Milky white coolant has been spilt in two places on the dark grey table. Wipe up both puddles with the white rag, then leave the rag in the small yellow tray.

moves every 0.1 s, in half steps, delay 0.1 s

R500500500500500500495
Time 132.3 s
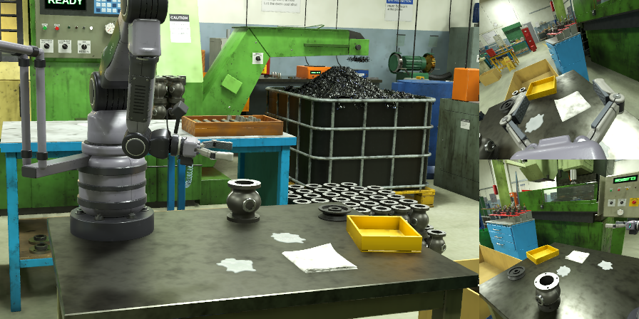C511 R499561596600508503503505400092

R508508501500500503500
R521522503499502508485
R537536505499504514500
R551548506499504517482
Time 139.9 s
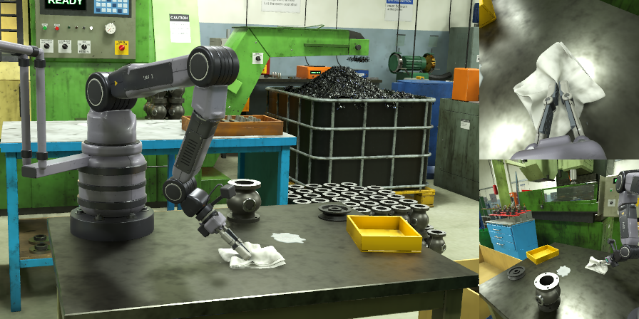C511 R508617599573566483477500403003

R494502433500514500500
R474502438499516501500
R458502446499516501500
R442502468501514501500
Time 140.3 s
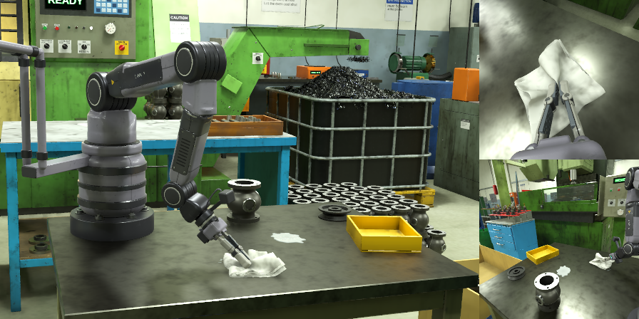C511 R505617584571566475467500406003

R435502490501512501500
R438502518
R448502538
R466502552500498500500
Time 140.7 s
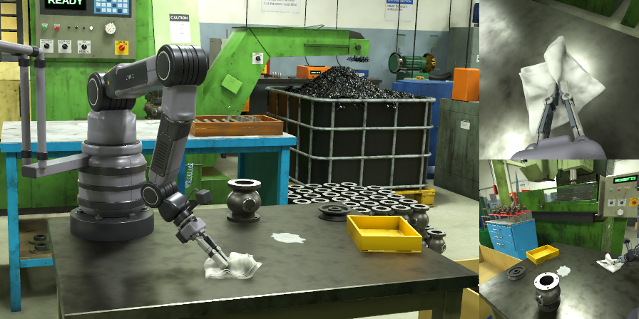C511 R494617585569566472462500407003

R481502551500494500500
R492502534
hold
hold
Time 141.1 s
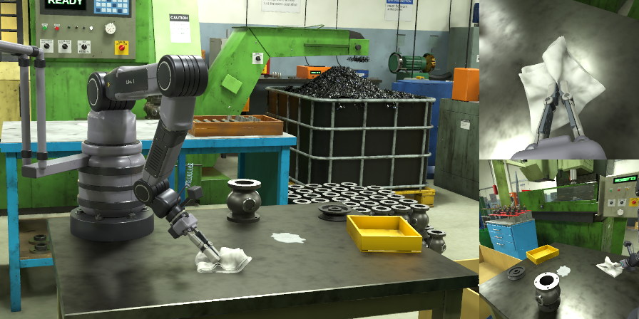C511 R490617593570566473465499406003

hold
R510502515503496500500
R532502533503488500500
R552502553501480501500
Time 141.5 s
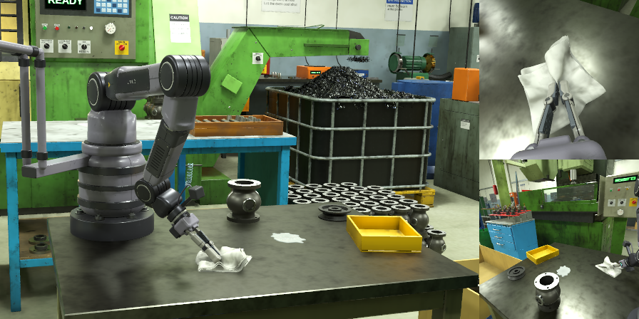C511 R493617596571566476468500405003

R568502565500474500500
R578502575501472499500
R582502580501470499500
R583502581500468500500
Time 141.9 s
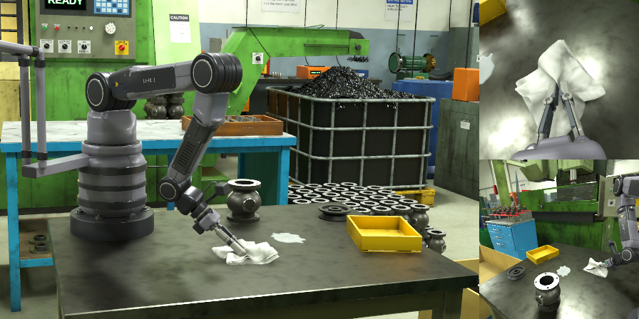C511 R508617610575566490486500401003

R583502581500468500500
R583502581501468499500
R584502580501468499500
R580502578500468500500
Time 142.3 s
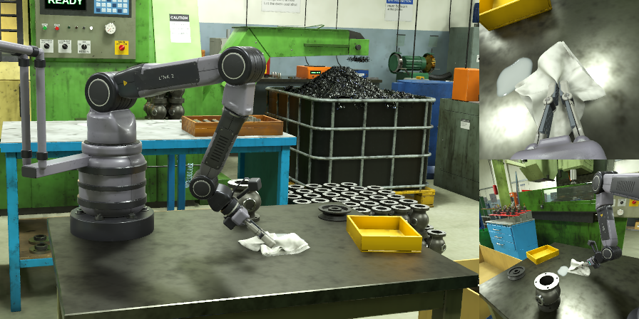C511 R525617627576565507509500400003

R574502574501470501500
R558500571501474501500
R541502573500480500500
R507502571500486500500
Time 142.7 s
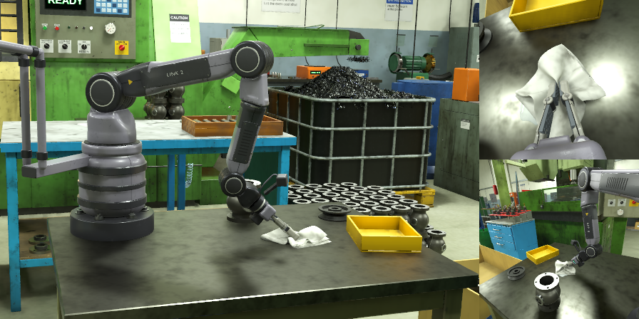C511 R537617642573565520526500404003

R468502560500488500500
R442502531501494501500
R434502489501502501500
R453502453501510501500
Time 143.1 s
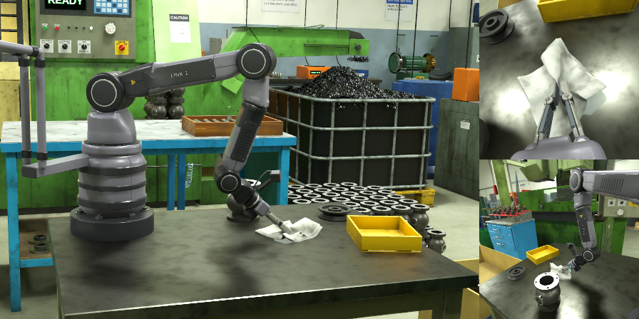C511 R528617648572565523530501405003

R488502433500516500500
R526502436500514500500
R556502455
R563502492499500501500
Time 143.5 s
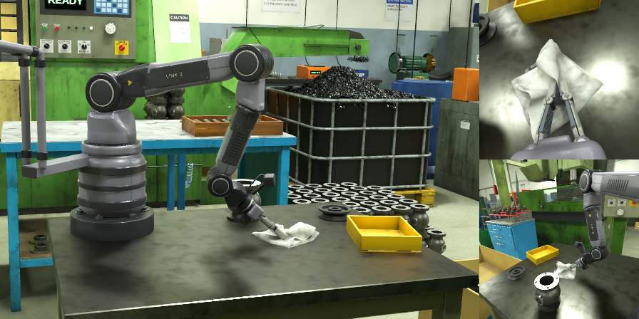C511 R532617637574565518522501403003

R555502534499492501500
R526502562500486500500
R494502575500484500500
R460502560500488500500
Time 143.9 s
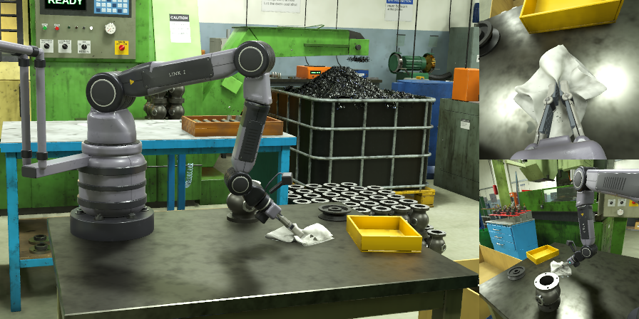C511 R538617645573565522529501404003

R436502536
R434502495501502501500
R446502457501510501500
R474502432501514501500
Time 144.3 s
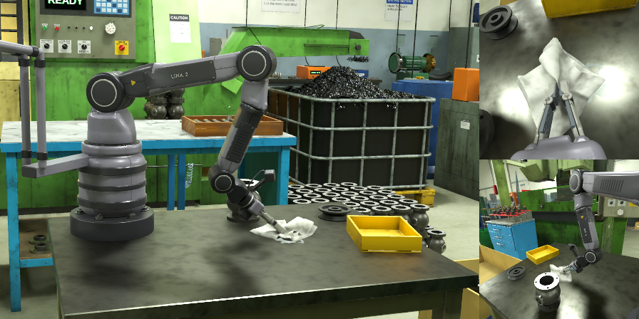C511 R527617649572565524531501405003

R505502424500516500500
R537502433499514501500
R561502454
R567502491499500501500
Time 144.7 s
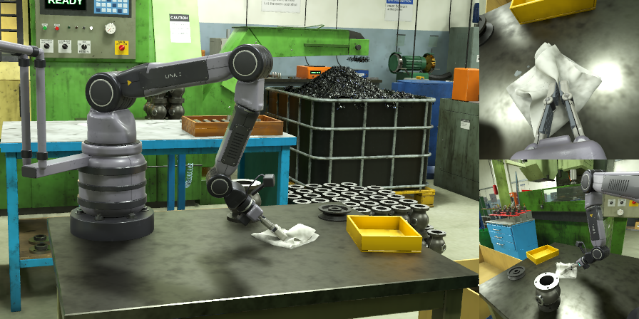C511 R530617636574565517522501402003

R559502530500492500500
R536502562500488500500
R508502576500484500500
R476502575500486500500
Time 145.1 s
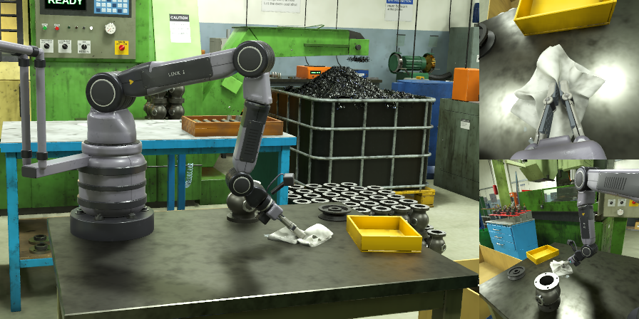C511 R540617643573565521527500404003

R449502564501488501500
R434502532
R430502490501502501500
R446502454500510500500
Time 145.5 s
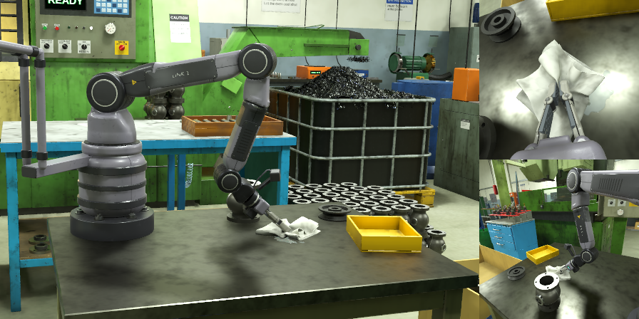C511 R528617652572565525532501405003

R470502430500516500500
R500502422500518500500
R527502425499516501500
R545502442499510501500
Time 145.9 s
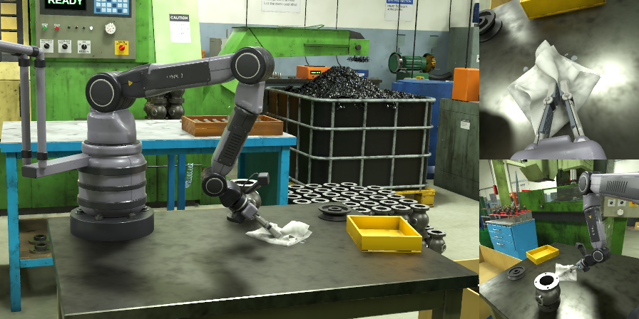C511 R527617638574565517522501402003

R553502463
R542502481
R522502494
hold
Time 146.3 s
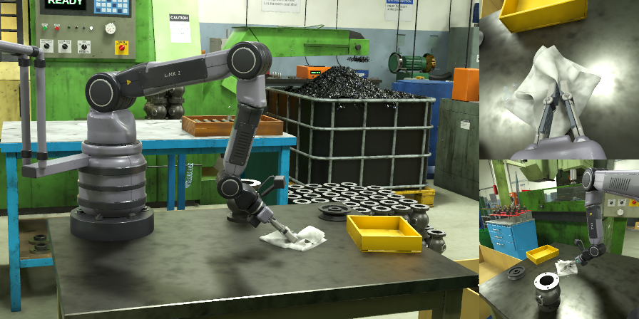C511 R535617633574565516520501402003

R501502499500502500500
hold
hold
R517502501
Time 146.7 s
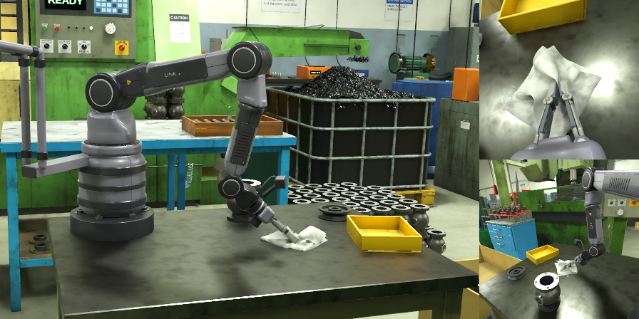C511 R535617633575565515520501402003

R540502502500498500500
R550502523500494500500
R542502551500488500500
R521502572499486501500
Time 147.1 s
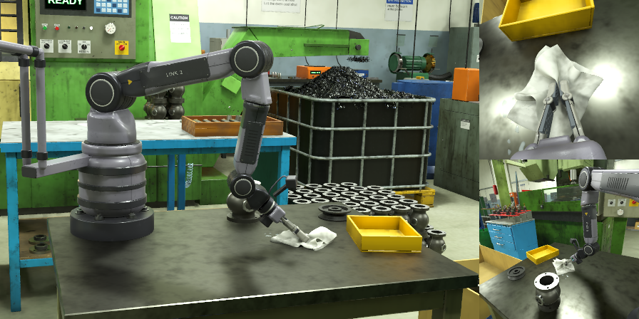C511 R542617636574565517522501403003

R498502579500484500500
R473502575500486500500
R452502567500486500500
R435502544
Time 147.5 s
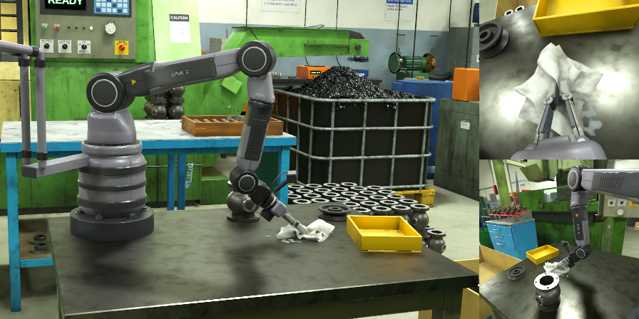C511 R540617651572564524532500405003

R424502517501496501500
R426502483501502501500
R436502455501510501500
R459502435501516501500
